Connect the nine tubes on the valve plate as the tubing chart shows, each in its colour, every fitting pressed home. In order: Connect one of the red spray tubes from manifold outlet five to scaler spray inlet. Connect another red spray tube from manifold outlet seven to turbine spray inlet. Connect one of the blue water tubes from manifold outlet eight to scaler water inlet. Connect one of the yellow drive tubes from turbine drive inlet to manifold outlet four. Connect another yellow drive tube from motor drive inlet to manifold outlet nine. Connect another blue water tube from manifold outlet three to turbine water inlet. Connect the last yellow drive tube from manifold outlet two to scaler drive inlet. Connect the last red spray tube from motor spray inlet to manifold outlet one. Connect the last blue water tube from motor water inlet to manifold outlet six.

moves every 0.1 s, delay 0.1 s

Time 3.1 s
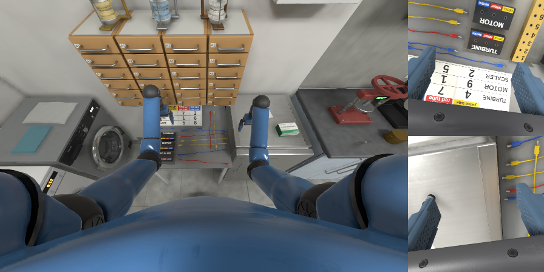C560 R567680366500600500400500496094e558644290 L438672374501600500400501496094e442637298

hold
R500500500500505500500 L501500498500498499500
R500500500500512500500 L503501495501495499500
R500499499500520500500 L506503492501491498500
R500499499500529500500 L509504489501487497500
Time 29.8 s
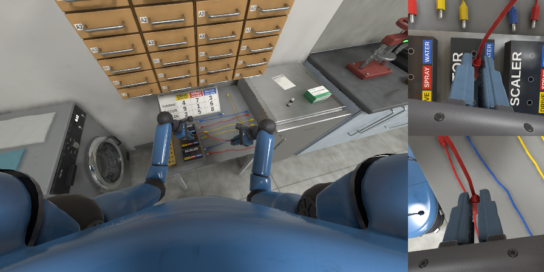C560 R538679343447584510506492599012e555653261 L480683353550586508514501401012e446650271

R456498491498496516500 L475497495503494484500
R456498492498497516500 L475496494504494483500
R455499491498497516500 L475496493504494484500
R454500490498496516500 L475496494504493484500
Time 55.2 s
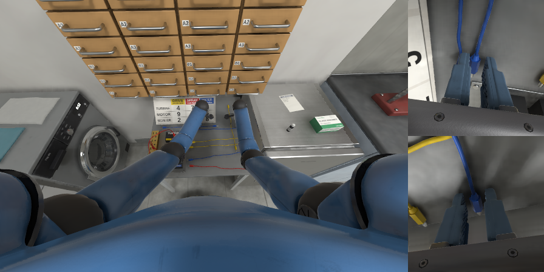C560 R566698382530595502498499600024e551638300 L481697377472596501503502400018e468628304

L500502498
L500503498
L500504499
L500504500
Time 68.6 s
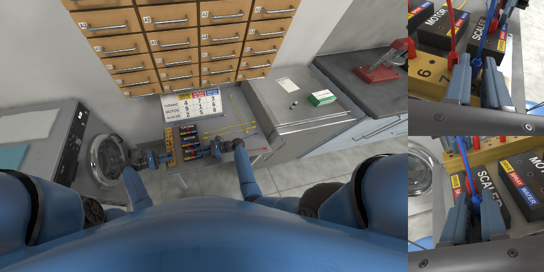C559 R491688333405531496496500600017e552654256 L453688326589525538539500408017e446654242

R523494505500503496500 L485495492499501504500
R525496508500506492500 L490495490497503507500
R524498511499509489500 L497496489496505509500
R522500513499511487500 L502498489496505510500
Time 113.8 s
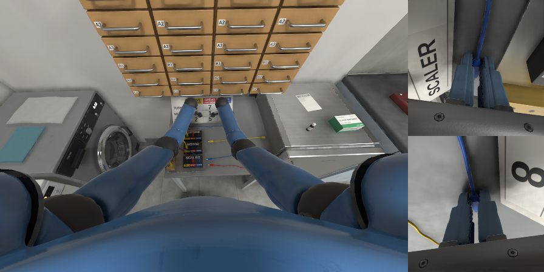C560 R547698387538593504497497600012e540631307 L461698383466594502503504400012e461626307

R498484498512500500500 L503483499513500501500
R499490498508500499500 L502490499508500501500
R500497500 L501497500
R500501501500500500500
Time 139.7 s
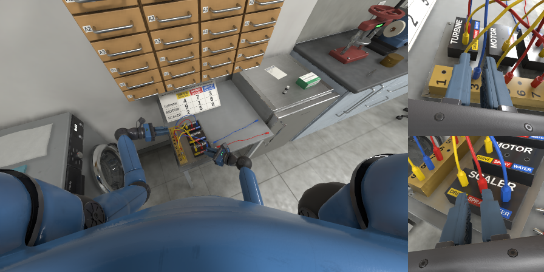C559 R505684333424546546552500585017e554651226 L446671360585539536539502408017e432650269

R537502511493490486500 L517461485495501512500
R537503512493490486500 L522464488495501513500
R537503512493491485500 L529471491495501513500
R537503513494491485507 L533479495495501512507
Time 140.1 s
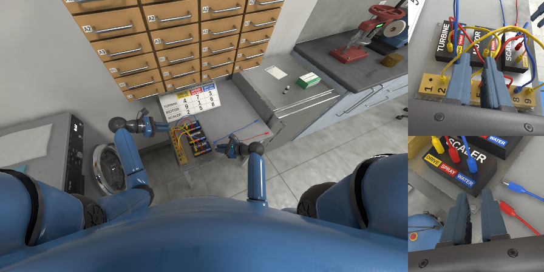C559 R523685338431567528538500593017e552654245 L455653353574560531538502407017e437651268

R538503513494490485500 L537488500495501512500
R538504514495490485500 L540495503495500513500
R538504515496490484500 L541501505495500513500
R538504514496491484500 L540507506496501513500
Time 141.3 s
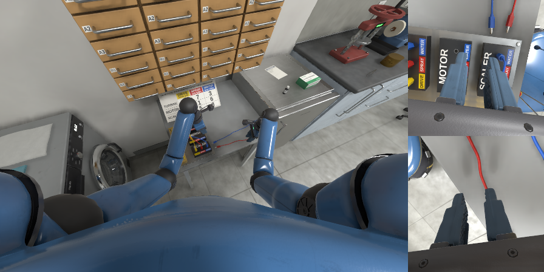C560 R571690356485599500498500600024e561648280 L501666354524597511533502406024e460644282

R538501516502491484500 L527527491494502516500
R539499516503491484500 L526527490494501516500
R537500516503492485500 L524526490495501515500
R534501516503492486500 L522525490495501513500
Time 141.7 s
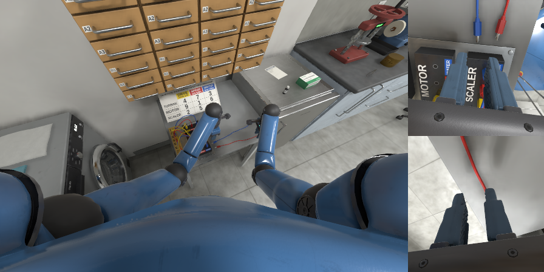C560 R588690363509600501484500599024e563645286 L513678350498600501530502405024e471640286

R529501514503493488500 L518522491496501512500
R524500511503494490500 L514518493497501510500
R518500508503496492500 L511514494498501507500
R512500506502497495500 L509510496498501505500
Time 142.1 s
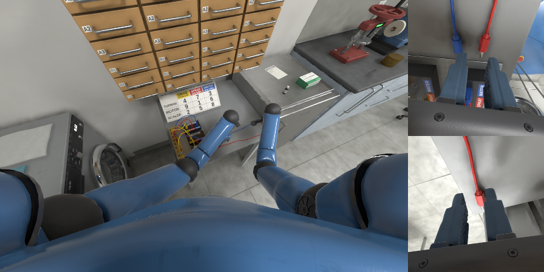C560 R603691369527596507473500596024e564644289 L522689346478597495528501404024e483632290

R506499503502498497500 L504505497
L501501499
R500500500500500500500
hold
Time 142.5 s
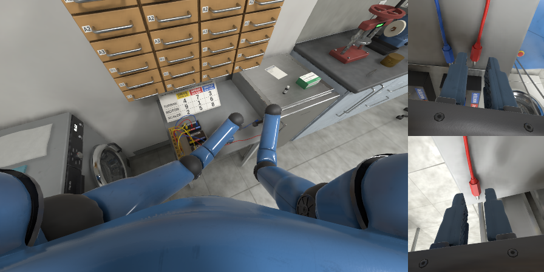C560 R605691371531595510471500596024e564644289 L524691345475596493528501404024e485630290

hold
R499507499 L500506500500499501500
R499513499500501500500 L500513500
R499515499 L501514500
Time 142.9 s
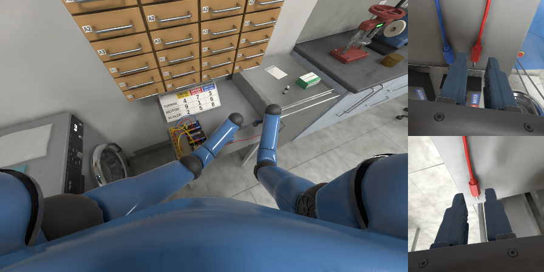C560 R605692371530595509471500596024e565644289 L524693345474596493528501404024e486630291

R500513500 L501513500
R500511500500500501500 L500510499
R500507500 L499507499
hold
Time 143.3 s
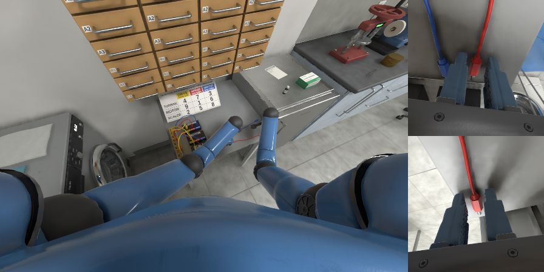C560 R605698370530595509472500596024e564644289 L524698345474596493528501404024e486629291

hold
hold
R500501500500500500476 L500500500500500501476
hold
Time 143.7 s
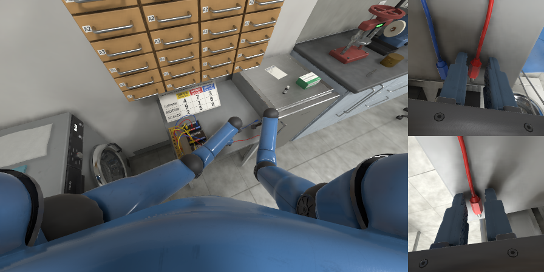C559 R605699371530595509472500596024e565644289 L524699345474596493528501404024e486629291

L500500500500500500500
R500501500
hold
hold
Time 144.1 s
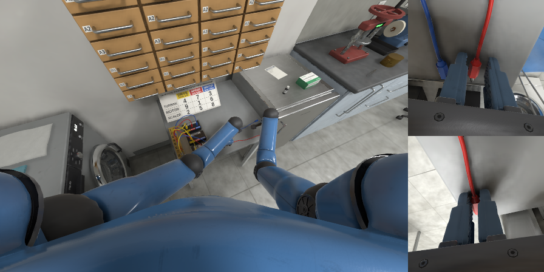C559 R605699371530595509472500596012e565644289 L524699345473596493528501404024e487629292

hold
hold
R500498500 L500498500
R499494500 L501494501
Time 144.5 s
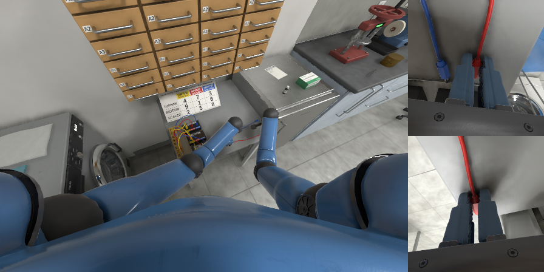C559 R605699370530595509472500596012e565644289 L524699345473596493528501404012e487629292

R498489499 L502489501
R498485498 L503485501
R498487499 L502487500
R499494500
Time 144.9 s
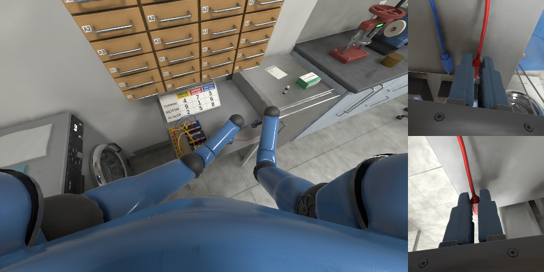C560 R604694370530595509472500596012e564644288 L525694346474596494528501404012e487629291

R500499500 L500499500
hold
hold
R491498499499500503500 L494493503501500497500
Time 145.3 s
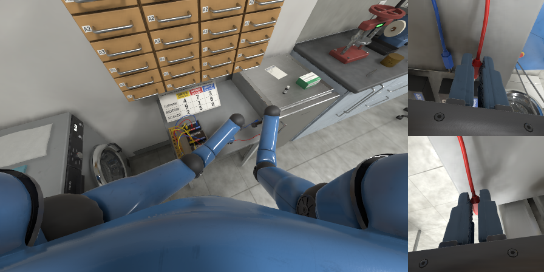C560 R604693370530595509472500596012e564644288 L525693346473596493528501404012e487629291

R480497498498500506500 L487486506503499493500
R469496497497501510500 L479479510504498489500
R460496496496501514500 L473473513505498486500
R455494497495501516500 L470469516506499485500
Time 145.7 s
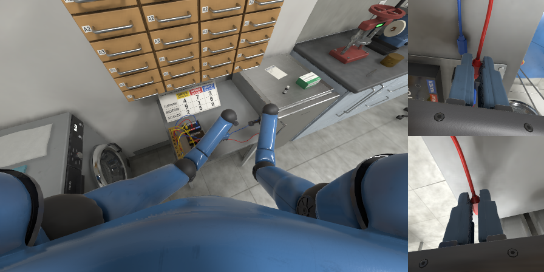C560 R591692369516599505473500596012e563644289 L516684350489599499531502405012e476637288

R453494497495501517500 L469466518507498484500
R452494497495501518500 L469465518507498484500
R452494496495501518500 L468466517507498484500
R453494496495500518500 L469465516507498484500
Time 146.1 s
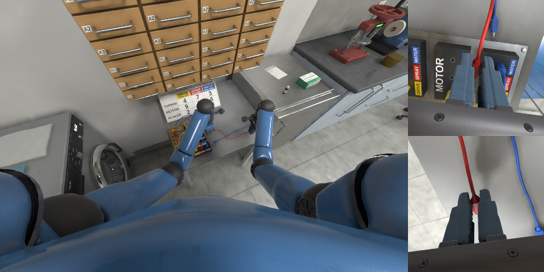C560 R573689368493600498474500597012e561643291 L504671357511599509534505406012e466641286

R453493496496500518500 L470464517508497483500
R453493496496501518500 L471466518508497484500
R453493496495501517500 L472468519508497484500
R453492497495501517500 L471470518508497484500
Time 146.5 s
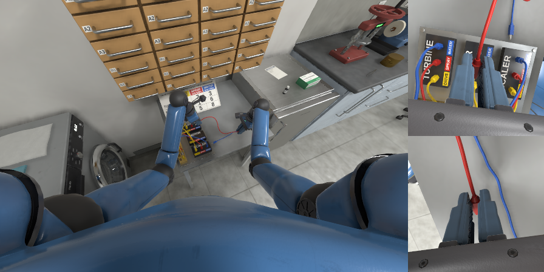C559 R550686366465593491475500597012e559642293 L490654366537590523540507408012e453643287

R452492497496501518500 L468473517509497484500
R453492496496501518500 L466477516509497484500
R454492496495501518500 L465483514509496484500
R455492496495501518500 L465494511509496485500
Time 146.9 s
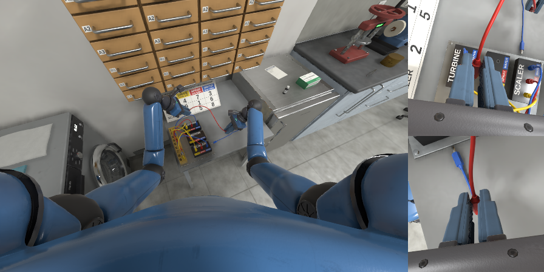C560 R532683365445582486476500597012e557642293 L477645372554577534545508411012e446644287

R454492495496501518500 L465507508509497485500
R455493494496501518500 L467520503509498484500
R456494495496501518500 L470531499508498484500
R458494496496501517500 L474537498507500484500
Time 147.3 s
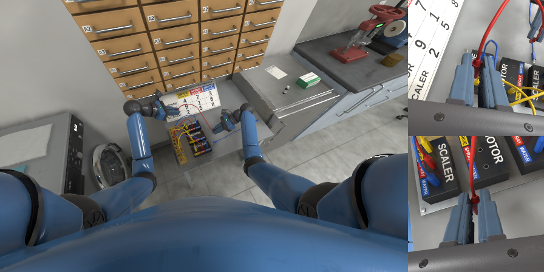C560 R510680362423561481477501597012e553642293 L460652375570554547551507414012e437648276

R460494496496502517500 L477539498506503485500
R465495497497502515500 L480539501504505487500
R469496497497501513500 L483536504503507489500
R473497498498501512500 L488532502502507491500
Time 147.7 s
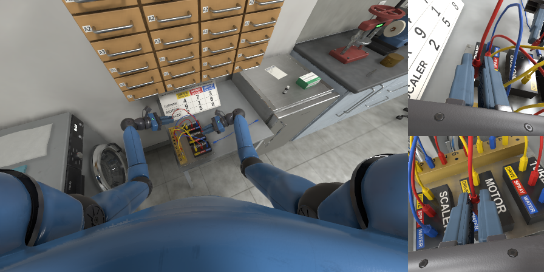C559 R495678361412543480478501598012e551642293 L452667375582536545547503412012e433648274

R479499498498501510500 L492529498502506492500
R487504498499500506500 L497524496501505495500
R494509499500500503500 L499519497500503498500
R498511500 L500515498
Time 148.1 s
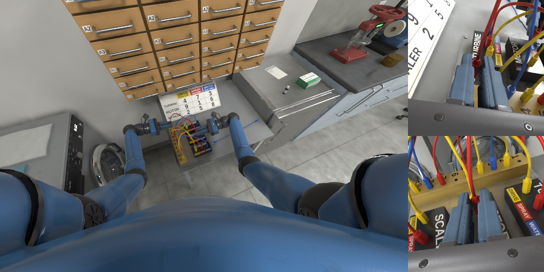C560 R487679360407531480479500598012e549642294 L449679375589525538539501408012e428644282

R500510500 L501511499500500500500
L501506499
hold
R500500499
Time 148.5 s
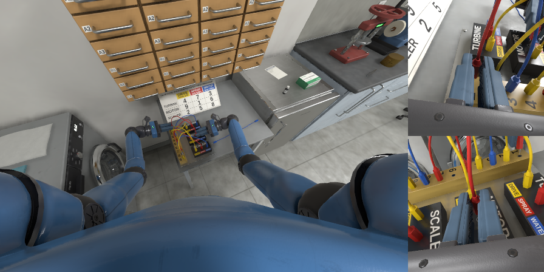C560 R487682360407531480479500598012e548641296 L449683374589525538539501408012e427643283

hold
L500500500
R501502500 L500502501
R501503499 L500504503499500500500
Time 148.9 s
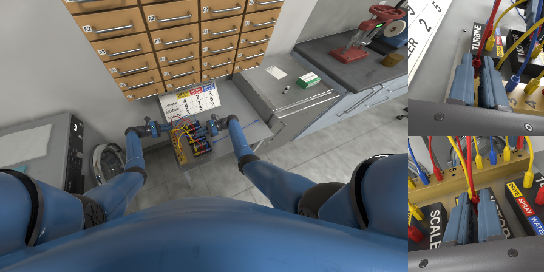C560 R487682360407531480479500598012e548641296 L449683374589525538539501408012e427643283

R501502499
L500501501
R500503500 L500503500
R500506500 L500505500
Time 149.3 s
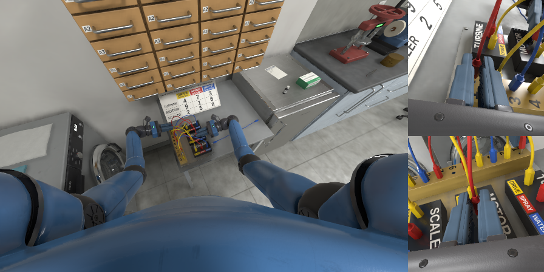C560 R487684360407531480479500598012e548641296 L449685375589525538539500408012e427642285

R500508500 L500508500
R499510499 L500511501
R500512499 L500512501
R500514499 L501514501
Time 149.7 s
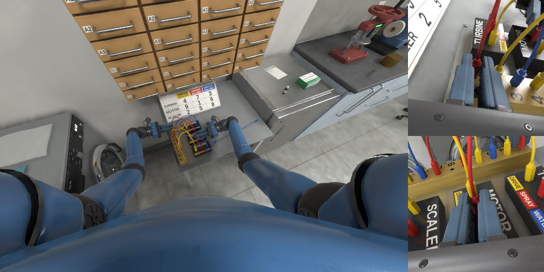C559 R487686361407530480479499598012e548640298 L449687375589525538539500408012e426642287

R499512499 L501511501
R499509499
R499505499 L500505501
R499501499 L500501501
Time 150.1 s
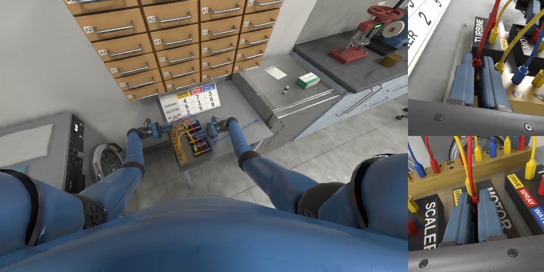C559 R487687361406529480479499598012e548639299 L449688376589524538539501408012e425641288

hold
hold
hold
R499501499500500499514 L500501501500500501515
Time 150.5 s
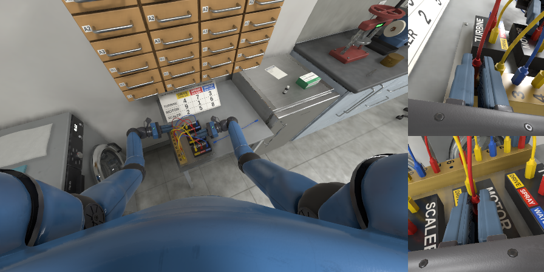C559 R487687360407531480479500598012e548640297 L449688375589525538539500408012e426642287

R499501499499500499505 L500501501500500501505
hold
hold
hold
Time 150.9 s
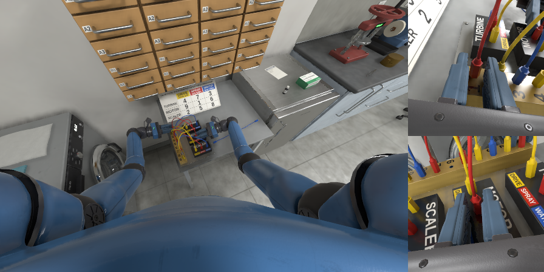C560 R487687360407531480479501598025e548640297 L449688375589526538539500408027e426642287

hold
hold
hold
hold
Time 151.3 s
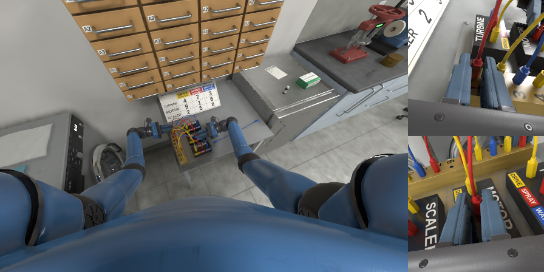C559 R487687360407531480479501598017e548640297 L449688375589526538539500408017e426642287

hold
R509497502 L492498497
R518495503 L485493493
R525494504501499497500 L487482489498499503500
R529494505502497493500 L493471487497499507500
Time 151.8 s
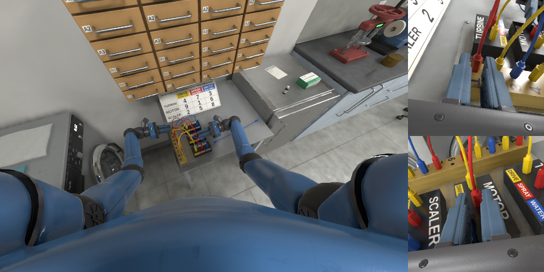C560 R492686360407532480479501598017e550640297 L445686373589527538539500408017e425642285

R531493507503496489500 L502462488496499510500
R532494507503496487500 L508457490495499512500
R532495507503496486500 L513456492495499512500
R532496508503496486500 L516457493495499512500
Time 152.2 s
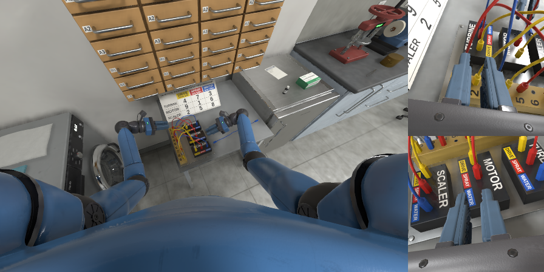C559 R506683364415548477474500597017e553639299 L446669368582544537541501409017e430647275

R533496509504496486500 L519458495494499513500
R534496509504496485500 L522461496494499514500
R536497510505496484500 L527467498494499514500
R538498512505497484507 L532474499493499515507
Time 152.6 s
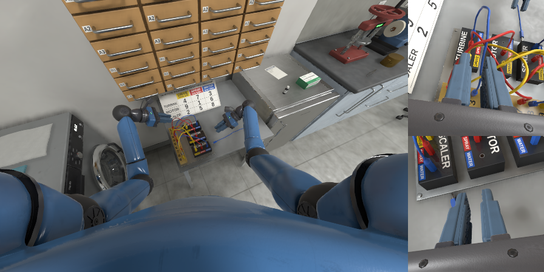C560 R521681367430567476468501595017e556637302 L455651366570563534543502410017e434648276

R538500513505497484500 L537486500492500515500
R536501514506496483500 L541498501493499515500
R536501513506496483500 L542510499493499515500
R538500512506497484500 L542519496492499516500
